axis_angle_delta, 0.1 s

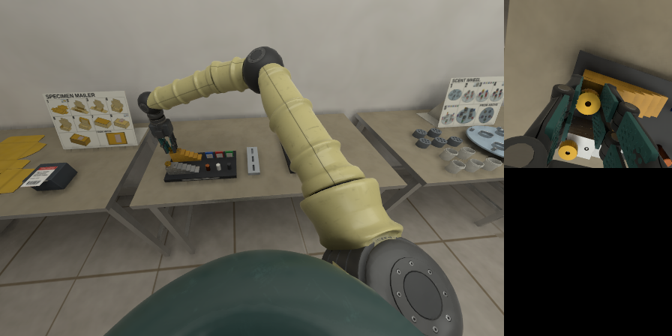R 882 18 105, 0 0 -100, -37 -93 0, 24. Base. Head -28 47. Camera 120 -37 653, 60 -32 -73, -47 -88 0

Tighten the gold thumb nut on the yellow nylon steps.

position: 0.0 -0.1 0.0; rotation: 0.00 0.00 -1.00 26.5; gripper: 0.0
base: 0.0 0.0 0.0
head: 0.1 0.0
